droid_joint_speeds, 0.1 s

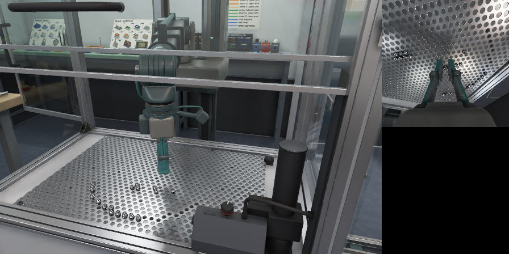R joints -16 87 113 113 0 -87 -99, 709 194 48, 0 0 -100, 90 43 0, 11. Torso joints 614. Camera 1221 408 382, -88 -25 -39, -27 96 0

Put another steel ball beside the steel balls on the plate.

[-0.07, -0.04, -0.116, -0.116, 0.00, 0.05, -0.07, 0.91, 0.000]
